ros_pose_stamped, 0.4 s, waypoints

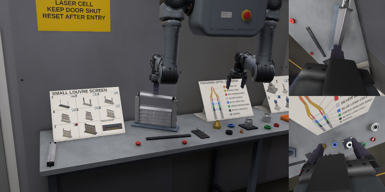R 365 -322 268, 28 -6 -96, -6 -100 4, 94. L 376 225 239, 2 4 -100, 88 -47 0, 1. Base. Camera -1164 620 643, 95 -20 -26, -20 -98 2
right_pose: {position: {x: 0.3648, y: -0.3219, z: 0.2675}, orientation: {x: 0.989, y: -0.029, z: 0.140, w: 0.024}}
right_gripper: {position: 0.0940}
left_pose: {position: {x: 0.3764, y: 0.2249, z: 0.2388}, orientation: {x: -0.856, y: -0.517, z: -0.019, w: 0.010}}
left_gripper: {position: 0.0011}
base: {forward: 0.0000, left: 0.0000, turn_left: 0.000}

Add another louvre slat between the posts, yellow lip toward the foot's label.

right_pose: {position: {x: 0.3648, y: -0.3219, z: 0.2675}, orientation: {x: 0.990, y: -0.030, z: 0.135, w: 0.024}}
left_pose: {position: {x: 0.3756, y: 0.2240, z: 0.1976}, orientation: {x: -0.858, y: -0.513, z: -0.016, w: 0.014}}
left_gripper: {position: 0.0001}
base: {forward: -0.0004, left: -0.0004, turn_left: 0.000}
